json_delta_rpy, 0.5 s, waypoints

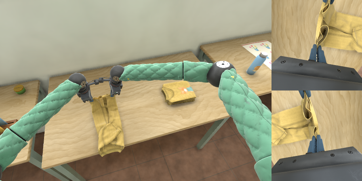R 873 85 927, 13 25 -96, 99 0 14, 3. L 871 219 925, 13 -14 -98, -99 0 -14, 4. Base. Camera 219 112 1725, 62 -18 -77, -27 -96 0

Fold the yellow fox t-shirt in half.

{"right": {"position": {"x": -30.9, "y": 2.0, "z": 20.3}, "rotation": {"roll": 0.0, "pitch": -4.0, "yaw": 0.0}, "grip": 0.00}, "left": {"position": {"x": -31.2, "y": 1.6, "z": 20.0}, "rotation": {"roll": 0.5, "pitch": -4.1, "yaw": 0.0}, "grip": 0.03}}
